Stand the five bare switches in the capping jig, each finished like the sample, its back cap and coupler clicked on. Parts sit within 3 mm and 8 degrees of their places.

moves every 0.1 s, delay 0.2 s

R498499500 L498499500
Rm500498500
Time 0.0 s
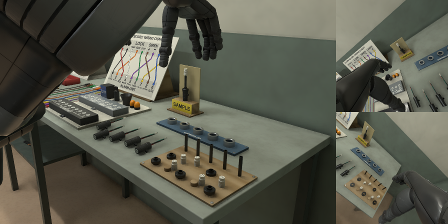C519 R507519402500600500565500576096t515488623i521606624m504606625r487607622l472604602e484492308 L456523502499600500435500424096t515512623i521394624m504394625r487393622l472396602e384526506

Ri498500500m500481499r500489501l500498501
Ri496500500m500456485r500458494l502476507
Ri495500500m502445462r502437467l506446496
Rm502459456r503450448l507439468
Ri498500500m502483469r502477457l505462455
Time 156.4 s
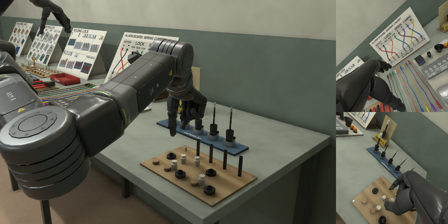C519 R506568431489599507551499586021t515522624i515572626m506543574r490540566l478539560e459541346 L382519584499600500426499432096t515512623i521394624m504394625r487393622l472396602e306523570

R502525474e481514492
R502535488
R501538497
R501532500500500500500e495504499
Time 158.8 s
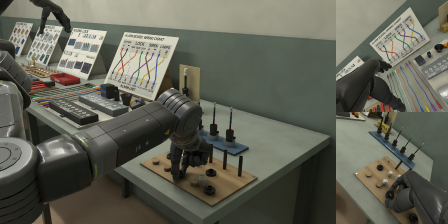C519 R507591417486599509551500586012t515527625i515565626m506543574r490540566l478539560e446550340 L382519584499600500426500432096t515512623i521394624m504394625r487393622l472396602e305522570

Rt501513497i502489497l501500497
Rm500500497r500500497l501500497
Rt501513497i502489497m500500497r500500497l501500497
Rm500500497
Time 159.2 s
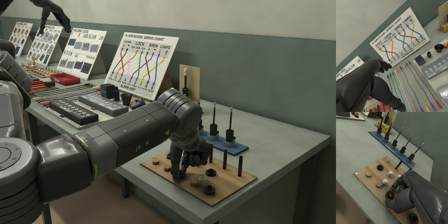C519 R507591417485599509551500586011t515528624i515563625m506544572r490540563l479539557e446550340 L382519584499600500426500432096t515512623i521394624m504394625r487393622l472396602e305522570

Rt501512497m500500497r500500497l500500498
hold
Rm500500497r500501497l500501498
R500498500
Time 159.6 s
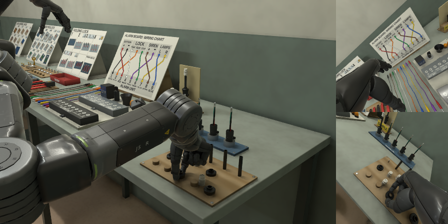C519 R507590417486599509551500586010t515528624i516564626m506544568r490540560l479539554e446550340 L382519584499600500426500432096t515512623i521394624m504394625r487393622l472396602e305522570

R500490501m500500497l500501498
R500480502
R501469506500499500500m500501498r500501499l500501499
R501464511e515493507
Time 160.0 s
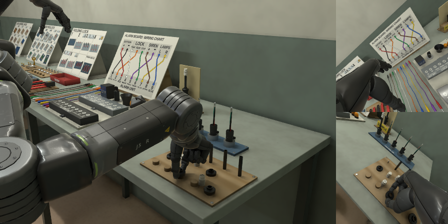C519 R507588417486599509551500586010t515528624i516564626m506544565r490541557l479540552e446550340 L382519584499600500426500432096t515512623i521394624m504394625r487393622l472396602e305522570

R502468525500497500500
R502476537500496500500r499501499l500501499
R503484544500495501500
R503486544500495500500
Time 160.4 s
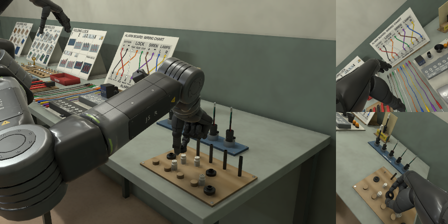C519 R508575425486599508549500587011t515528624i516564626m506545563r490541557l479541551e452547343 L382519583499600500426500432096t515512623i521394624m504394625r487393622l472396602e305522570

R503485544500495500500
R502483542500495500500
R502482542501496500500
R502483542501496499500
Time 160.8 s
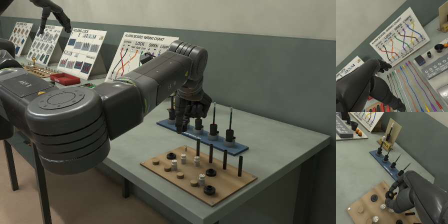C519 R509569443484598507542501591011t515528624i516564626m506545563r490542556l478542551e466536351 L382519584499600500426500432096t515512623i521394624m504394625r487393622l472396602e305522570

R503484543501495499500
R503484543500495500500
R503484544500495500500
R503483544501495499500e517476538
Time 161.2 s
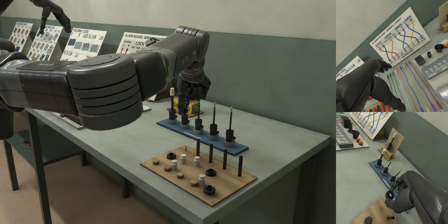C519 R511563460484599506536500593011t515528624i516564626m506545563r490542556l478542551e476525363 L382519584499600500426500432096t515512623i521394624m504394625r487393622l472396602e305522570

R502483543501496499500
R502484541500496500500
R501488542500497500500
R502493542501498500500
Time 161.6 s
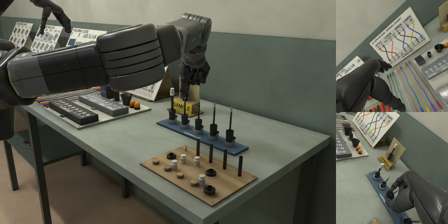C519 R512556479484599505530500595011t515528624i516564626m506545563r490542556l478542551e484516379 L382519584499600500426499432096t515512623i521394624m504394625r487393622l472396602e305522570

R502500536
R502507527e504496525
R501512515
R500513504500500499500
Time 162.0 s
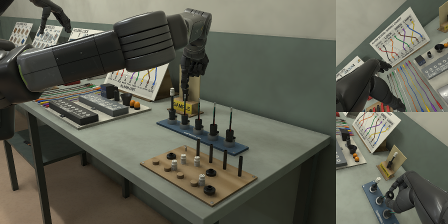C519 R514555495483598505527500596011t515528624i516564626m506545563r490542556l478542551e489511395 L382520584499600500426499432096t515512623i521394624m504394625r487393622l472396602e305522570

R500508499
hold
hold
hold
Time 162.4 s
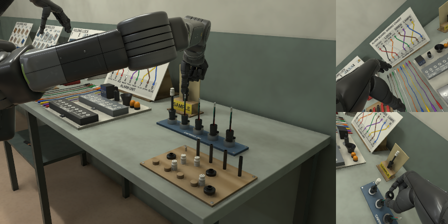C519 R514560497484599504527500596011t515528624i516564626m506545563r490542556l478542551e489512399 L382519584499600500426500432096t515512623i521394624m504394625r487393622l472396602e305523570

R499499499
hold
R500500499t502512497r500501500
R500503498499500501500
R500507498
R500511498499500501500
R500513499
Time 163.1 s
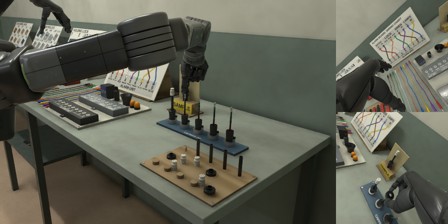C519 R514560497483599504527501596011t516528624i516564626m506545563r490543556l478542551e489512399 L382519584499600500426499432096t515512623i521394624m504394625r487393622l472396602e305523570

R499513499
R499512499
R499513499
R500513499
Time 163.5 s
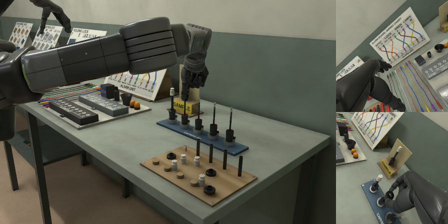C519 R514566497482598503527502596011t516528624i516564626m506545563r490543556l478542551e490514399 L382519584499600500426499432096t515512623i521394624m504394625r487393622l472396602e305523570

R500513499
R500513499e501502502
R500513499
R500511499
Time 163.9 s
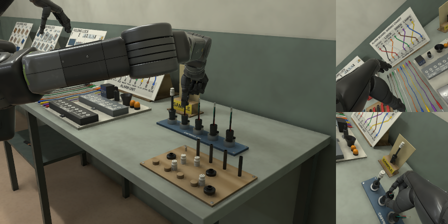C519 R514571497482598503527502596011t516528624i516564626m506545563r490543556l478542551e491517399 L382519584499600500426499432096t515512623i521394624m504394625r487393622l472396602e305523570

R499510499
R499508499
R499506499
R499503500
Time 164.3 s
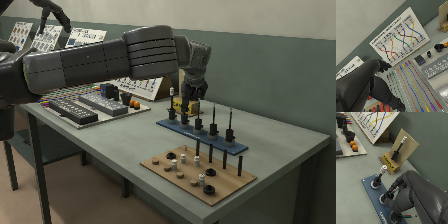C519 R514577497482598503527502596011t516528624i516564626m506545563r490543556l478542551e491518399 L382519584499600500426499432096t515512623i521394624m504394625r487393622l472396602e306523570

hold
hold
hold
hold
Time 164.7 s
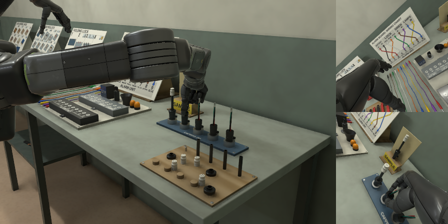C519 R514578497482598503527502596011t516528624i516564626m506545563r490543556l478542551e491519400 L382519584499600500426499432096t515512623i521394624m504394625r487393622l472396602e306523570

hold
R499499498
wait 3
R500499499499500500500t502517495i502484495
R500500499t502518495
R500501499i502483494
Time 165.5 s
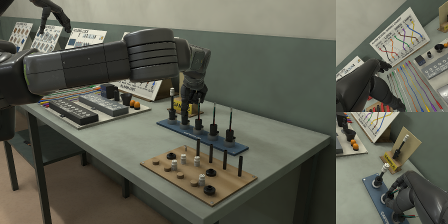C519 R514579497482598503527502596011t516528624i516564626m506545563r490543556l478542551e491519399 L382519584499600500426499432096t515512623i521394624m504394625r487393622l472396602e306523570

R500503498
R500503499
R499503499
R499503499
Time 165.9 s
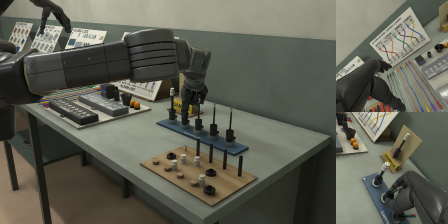C519 R514580496482598502527503596010t516529624i515563625m506545563r490543556l478542551e491519400 L382519584499600500426499432096t515512623i521394624m504394625r487393622l472396602e306523570

R499504499
R500505499
R500506499
R500504499t500518495
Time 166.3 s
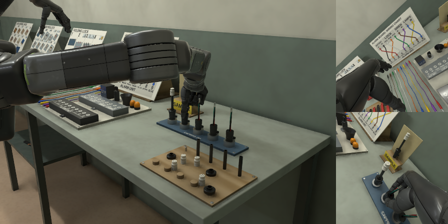C519 R514581497482598503527502596011t516528625i515563625m506545563r490543556l478542551e491519400 L382519584499600500426500432096t515512623i521394624m504394625r487393622l472396602e306523570

R500504499
R499505498
hold
hold
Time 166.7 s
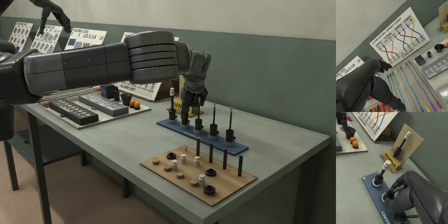C519 R514581497483598503527502596011t517528625i515563625m506545563r490543556l478542551e491520400 L382519584499600500426500432096t515512623i521394624m504394625r487393622l472396602e306523570

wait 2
R500503498t499518494
R500502498
R500500498
R500499499
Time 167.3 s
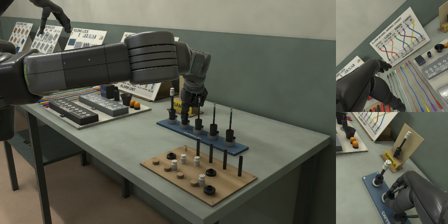C519 R514581497483598503527502596011t516528625i515563625m506545563r490543556l478542551e491520400 L382519584499600500426499432096t515512623i521394624m504394625r487393622l472396602e306523570

R500498499
R499497498
R499496498
hold
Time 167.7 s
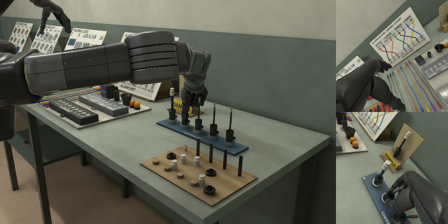C519 R514581497482598502527503596011t514528624i515563625m506545563r490543556l478542551e491520400 L382519584499600500426499432096t515512623i521394624m504394625r487393622l472396602e306523570

R500496499
R500497500
hold
hold
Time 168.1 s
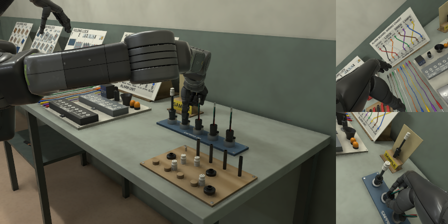C519 R514580496482598502527503596011t514528624i515563625m506545563r490543556l478542551e491519400 L382519584499600500426499432096t515512623i521394624m504394625r487393622l472396602e306523570

R499499499
hold
Rt503518495i503484495
hold
R499499499
R498500499
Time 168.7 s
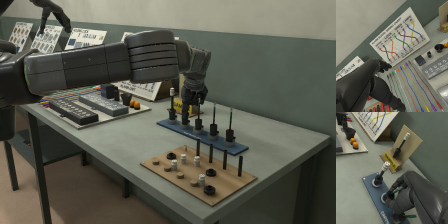C519 R514580497482598502527503596011t514528624i515563625m506545563r490543556l478542551e491519400 L382519584499600500426499432096t515512623i521394624m504394625r487393622l472396602e306523570

R498501500
R498501500500500501500
R499501500
R499501500
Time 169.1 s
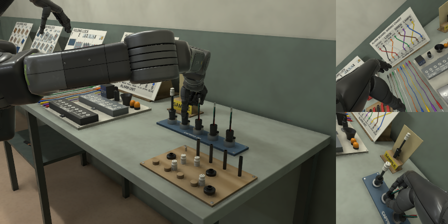C519 R514580497482598502527503596011t514529624i516563625m506545563r490543556l478542551e491519400 L382519584499600500426499432096t515512623i521394624m504394625r487393622l472396602e306523570

R499501500t503519495
hold
hold
hold
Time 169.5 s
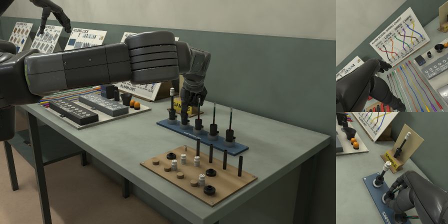C519 R514581497481598502527503596010t514529624i516563625m506545563r490543556l478542551e491520400 L382519584499600500426499432096t515512623i521394624m504394625r487393622l472396602e306523570

hold
R500500499
R500501499
hold
hold
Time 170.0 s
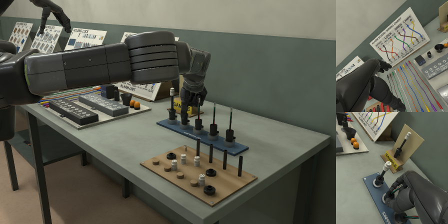C519 R514581497482598502527503596010t515529624i516564625m506545563r490543556l478542551e491520400 L382519584499600500426499432096t515512623i521394624m504394625r487393622l472396602e306523570

Rt503514496i501487496
Rt501505499i500496499
Rt500499500i500501500
R499500499t499499500
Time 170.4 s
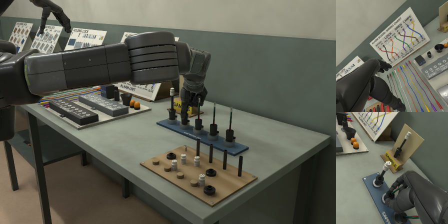C519 R514581497482598502527503596011t515529625i516564625m506545563r490543556l478542551e491520400 L382519584499600500426499432096t515512623i521394624m504394625r487393622l472396602e306523570

Rt499498500i500502500
Rt500498500
Rt500495500i500505500m500500502r500499501l500499501
Rt500497500m500499506r500497503
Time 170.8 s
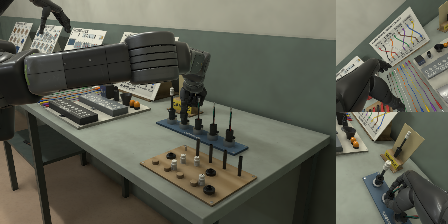C519 R514581497481598502527503596014t515526625i516566626m506545563r490543556l478542551e491520400 L382519584499600500426499432096t515512623i521394624m504394625r487393622l472396602e306523570

Rm500500506r500498506l500499504
Rm500500506r500499504l501497505
Ri499500500m500500505r500500503l501498506
Rm500499504r500500502
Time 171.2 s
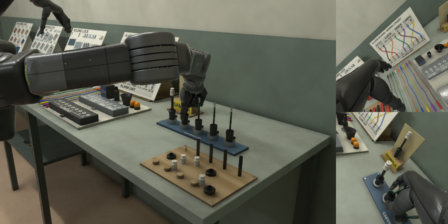C519 R513581497481598502527503596019t515523625i516571626m506544569r490540560l478541553e491520400 L382519584499600500426499432096t515512623i521394624m504394625r487393622l472396602e306523570

Rm500500502r500500502l500501503
Rm500500502r500500502l500500502
Rr500500502
R500497499r500500502
R500495498r500500502e499495500
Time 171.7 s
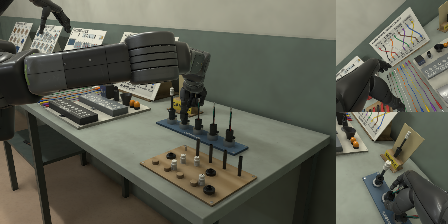C519 R514581497481598502527503596019t515523625i515571626m507544574r490540564l478539559e491520400 L382519584499600500426499432096t515512623i521394624m504394625r487393622l472396602e306523570

R500493498
R499492498
R499493498
R501493499
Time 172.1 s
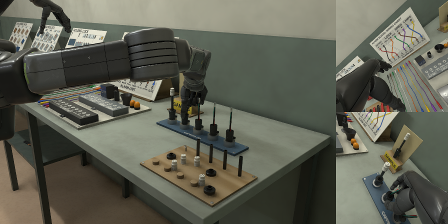C519 R514580497482598502527503596019t515523625i515571626m507543574r490540566l478539559e491518400 L382519584499600500426500432096t515512623i521394624m504394625r487393622l472396602e305522570

R501494499
R500495499
hold
hold
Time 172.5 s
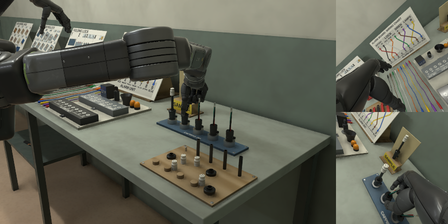C519 R514577496481598502527503596019t515523625i515571626m507543574r490540566l478539559e491518400 L382519584499600500426499432096t515512623i521394624m504394625r487393622l472396602e305522570

hold
Rt500507500i500493500
Rt501512500i501488500
Rt501505499i501495499m500500499
Rt501509498i501491498m500500497r500500497l501501498
Rt500503500i500496500m499500500r500500501l501500500
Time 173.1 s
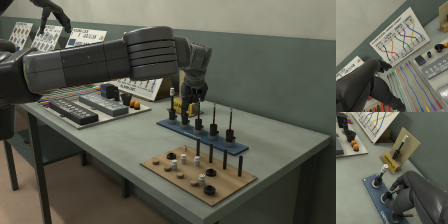C519 R514577496481598502527503596011t515529625i515565626m507544574r490540566l478539559e491518399 L382519584499600500426499432096t515512623i521394624m504394625r487393622l472396602e305522570

Rt500502501i500498501m500500501r500500501
Rt499501501i500499501l500500501
Rt500504499i501496499r500500499
Rt500501500i500499500r500501500
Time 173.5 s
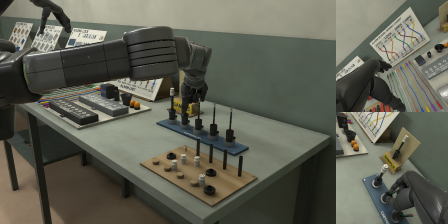C519 R514577496481598502527503596002t515534624i516558626m506543574r490540566l479539559e491518399 L382519584499600500426499432096t515512623i521394624m504394625r487393622l472396602e305522570

Rr500500501
Rr500500501
hold
hold
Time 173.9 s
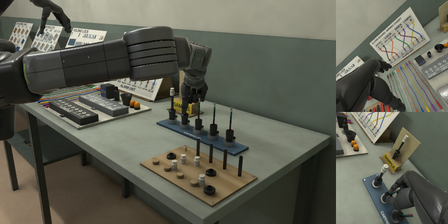C519 R514577496481598502527503596000t515536624i516557626m507544574r490541566l479539559e491518399 L382519584499600500426499432096t515512623i521394624m504394625r487393622l472396602e305522570

hold
R500500499
R500502499
R500502499
R500502499
R499503499
R499504499
